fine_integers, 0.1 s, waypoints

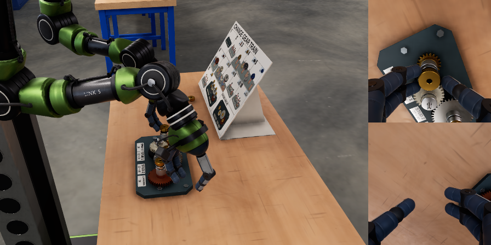R 391 -340 160, 0 0 -100, -72 69 0, 38, tips 0 -28 145, 12 27 146, -12 27 147. L 352 0 87, 0 0 -100, 88 -48 0, 25, tips 0 24 145, 12 -19 147, -12 -18 147. Base. Camera 328 -951 698, 8 84 -53, 99 -10 -2
39086,-33974,16028,-12299,28903,-39,3794,0,-2773,14497,1151,2743,14618,-1151,2720,14693,35193,27,8667,27002,15956,0,2528,0,2368,14474,1151,-1893,14736,-1152,-1846,14651,0,0,0

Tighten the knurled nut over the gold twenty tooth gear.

39120,-33993,16007,-12299,28902,-33,3884,0,-2901,14491,1152,2740,14611,-1151,2751,14690,35110,93,8595,26968,16053,-29,2961,0,2554,14472,1151,-1974,14717,-1152,-2146,14661,0,3,1
